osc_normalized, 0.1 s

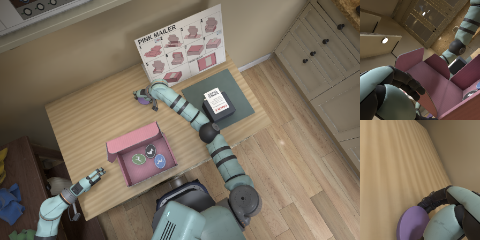R 705 -68 882, 0 0 -100, 70 72 0, 63, tips 13 5 104, 18 79 106, 3 81 105. L 429 231 1009, 21 -63 -74, -23 71 -67, 40, tips 13 -13 105, 17 -65 105, 3 -65 105. Base. Camera 262 -54 1940, 24 -12 -96, -45 -89 0

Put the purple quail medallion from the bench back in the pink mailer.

[0.000, 0.000, 0.012, 0.000, 0.000, 0.000, -0.19, 0.000, 0.000, 0.000, 0.000, 0.000, 0.000, 0.000, 0.000, 0.000, 0.000, 0.000, 0.000, 0.000, 0.000, 0.000, 0.02, 0.000, 0.000, 0.000, 0.000, 0.000, 0.000, 0.000, 0.000, 0.000, 0.000, 0.000, 0.000]
